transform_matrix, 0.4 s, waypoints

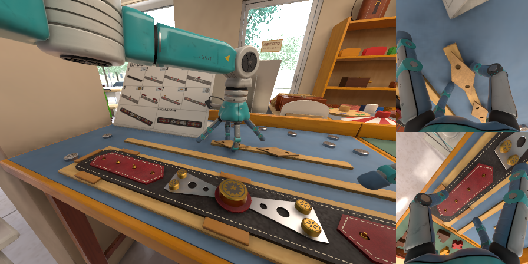R 294 -234 945, 0 0 -100, 99 -17 0, 68, tips 0 -41 123, 96 0 109, 0 41 123, -96 0 108. L 537 -9 875, 0 0 -100, 97 24 0, 47, tips 0 29 123, 96 0 109, 0 -31 123, -96 0 108. Base. Camera 168 18 1058, 91 18 -38, 19 -98 0
right matrix: 0.171 0.985 0.000 0.294 0.985 -0.171 0.001 -0.234 0.001 0.000 -1.000 0.945; gripper: 0.068; thumb: 0.000 -0.041 0.123; index: 0.096 0.000 0.109; middle: 0.000 0.041 0.123; ring: -0.096 0.000 0.108
left matrix: -0.239 0.971 0.000 0.537 0.971 0.239 0.001 -0.009 0.001 0.000 -1.000 0.875; gripper: 0.047; thumb: 0.000 0.029 0.123; index: 0.096 0.000 0.109; middle: 0.000 -0.031 0.123; ring: -0.096 0.000 0.108
base: 0.000 0.000 0.000

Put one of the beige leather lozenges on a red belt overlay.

right matrix: 0.171 0.985 0.000 0.294 0.985 -0.171 0.000 -0.234 0.000 0.000 -1.000 0.945; ring: -0.097 0.000 0.108
left matrix: -0.240 0.971 0.000 0.536 0.971 0.240 0.001 -0.009 0.001 0.000 -1.000 0.874; gripper: 0.024; thumb: 0.000 0.022 0.123; index: 0.095 0.000 0.109; middle: 0.000 -0.024 0.123; ring: -0.093 0.000 0.110
